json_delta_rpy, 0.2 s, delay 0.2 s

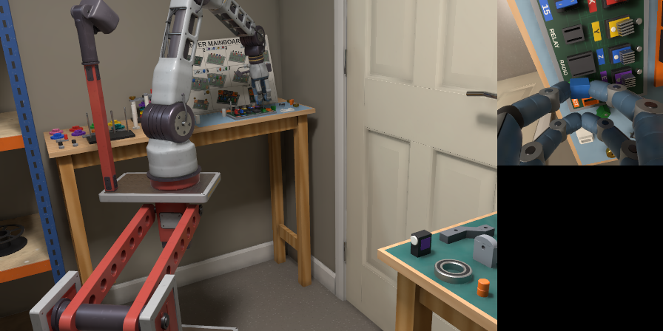R 810 -229 912, 11 -10 -99, 92 39 7, 14, tips 18 -15 146, 18 15 146, -18 7 146, -18 -4 146. Base. Camera -1072 -509 1272, 93 18 -32, 17 -98 -6

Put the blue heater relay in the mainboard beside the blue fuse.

{"arm": {"position": {"x": -5.7, "y": 11.3, "z": -6.4}, "rotation": {"roll": -0.4, "pitch": -0.4, "yaw": 2.6}, "grip": 0.00}}
